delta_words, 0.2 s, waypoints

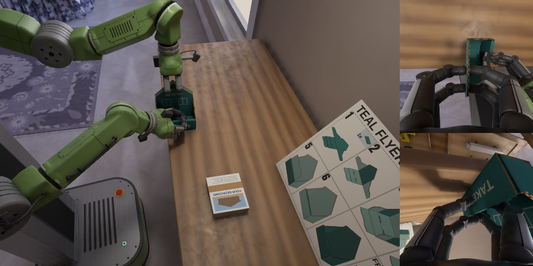R -50 628 539, 57 66 49, -48 -21 85, 11, tips 18 7 141, 18 34 146, -18 20 147, -18 16 131. L -81 544 619, 2 100 -4, 14 -4 -99, 0, tips 19 8 129, 18 -6 128, -18 -7 128, -18 9 127. Base. Camera 1406, 1 78 63, 100 -1 0

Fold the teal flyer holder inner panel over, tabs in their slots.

R left 5 down 19 near 7 tipnear 1 tipleft 1 close 11t501519486i500456482m500453470r500510494 L left 2 down 11 away 7 ccw 1 tipleft 1t500484490i500518486m500519486r500480488 B500500500
